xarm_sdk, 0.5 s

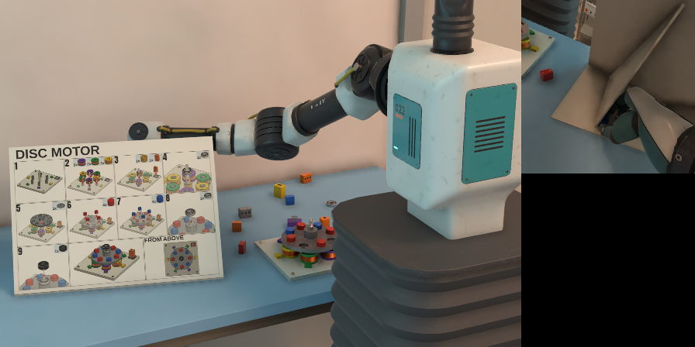R 351 -522 21, -15 10 -98, 30 95 5, 5, tips 15 32 124, 15 61 126, 6 44 70, -9 40 62, -21 39 56. Base. Camera 748 1058 781, -34 -87 -35, -93 37 -1
arm.set_servo_cartesian([351.4, -521.6, 20.6, 177.2, -9.9, 162.9])
arm.set_gripper_position(49)
arm.move_thumb(15.0, 32.0, 124.3)
arm.move_index(15.4, 61.2, 125.7)
arm.move_middle(6.4, 43.8, 69.9)
arm.move_ring(-9.4, 39.9, 61.6)
arm.move_little(-20.8, 39.4, 55.6)
base.move(0.0, 0.0, 0.0)

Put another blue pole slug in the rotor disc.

arm.set_servo_cartesian([354.1, -522.4, 29.8, 177.2, -9.9, 162.9])
arm.set_gripper_position(0)
arm.move_thumb(16.1, 45.4, 120.1)
arm.move_index(17.5, 47.7, 121.6)
arm.move_middle(6.5, 44.0, 63.9)
arm.move_ring(-10.4, 40.8, 57.2)
arm.move_little(-20.9, 40.7, 51.4)
